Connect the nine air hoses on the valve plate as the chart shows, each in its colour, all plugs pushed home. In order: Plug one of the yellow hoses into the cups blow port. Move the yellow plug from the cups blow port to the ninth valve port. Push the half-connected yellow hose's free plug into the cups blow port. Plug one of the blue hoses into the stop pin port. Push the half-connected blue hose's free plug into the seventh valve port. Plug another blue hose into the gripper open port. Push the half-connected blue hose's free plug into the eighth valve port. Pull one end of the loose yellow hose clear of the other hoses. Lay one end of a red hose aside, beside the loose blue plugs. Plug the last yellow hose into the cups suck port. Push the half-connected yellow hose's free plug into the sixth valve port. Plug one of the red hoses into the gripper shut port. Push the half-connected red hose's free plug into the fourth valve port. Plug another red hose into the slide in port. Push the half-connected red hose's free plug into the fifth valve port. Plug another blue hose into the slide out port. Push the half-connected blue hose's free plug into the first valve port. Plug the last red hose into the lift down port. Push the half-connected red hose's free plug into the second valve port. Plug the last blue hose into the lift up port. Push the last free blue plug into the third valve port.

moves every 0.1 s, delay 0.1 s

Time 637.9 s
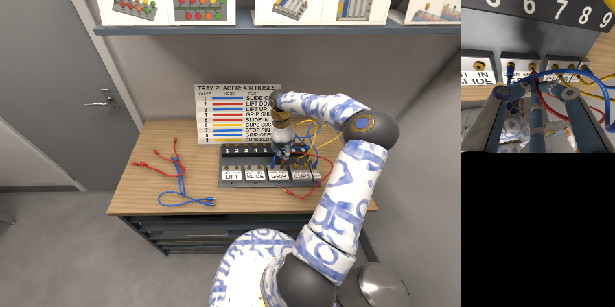C550 R559652379525593475590468470005t500487648i507505647m491501647e573567323 E500550

R500500500
hold
hold
R500501499
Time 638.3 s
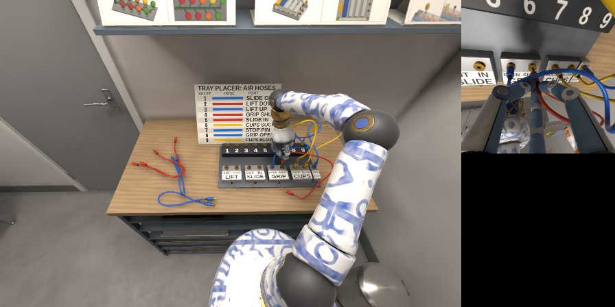C550 R559652379525593475590468470005t500487648i507505647m491501647e573567323 E500550

R500503498
R500505497
R500506497
R501505497
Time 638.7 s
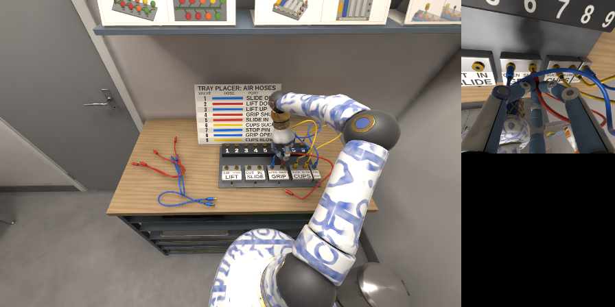C550 R559653378525593475590468470005t500487648i507505647m491501647e573567323 E500550

R502505497
R502505496
R501505496
R500505497
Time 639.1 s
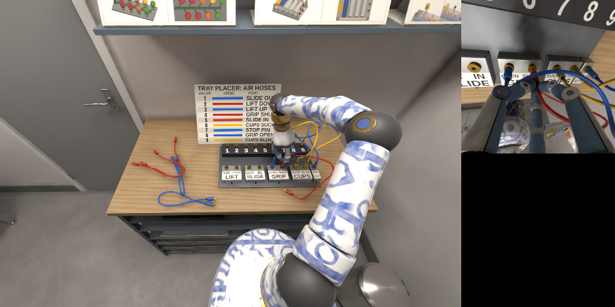C550 R560655377525593475590468470005t500487648i507505647m491501647e574567322 E500550

R500504498
R500499500
hold
R499499499
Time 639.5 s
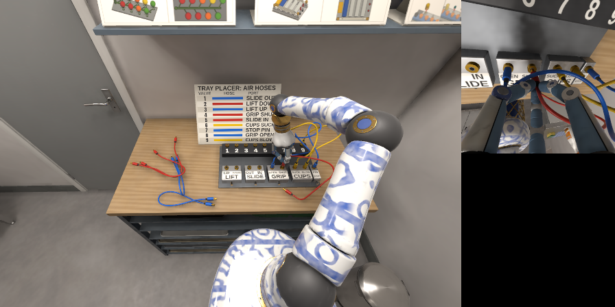C550 R560655377525593475590468470005t500487648i507505647m491501647e574567322 E500550

hold
hold
hold
hold
hold
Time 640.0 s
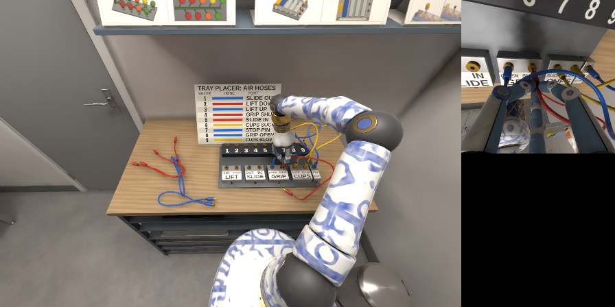C550 R560655377525593475590468470005t500487648i507505647m491501647e574567322 E500550

R499500499
R499501499
R499502500
R499503500
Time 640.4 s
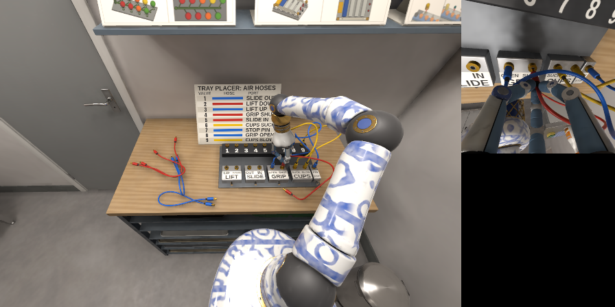C550 R560655377525593475590468470005t500487648i507506647m491501647e574567322 E500550

R500503500
R500502499
Rt500504498i500498499m503503499
Rt500507497i499497499m505506499
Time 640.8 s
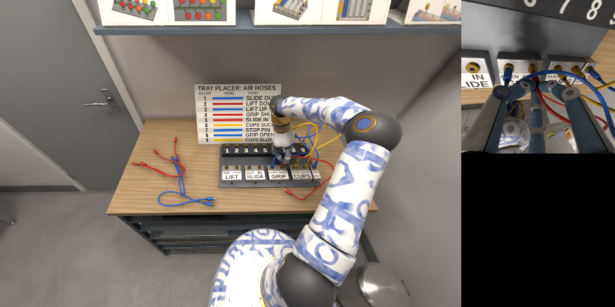C550 R560656377525593475590468470005t500487648i508506647m491502647e574567322 E500550

Rt500509496i499495499
Rt500509495i497492498m507505498
Rt500508495i497490497m504501498
Ri497489497m502498499
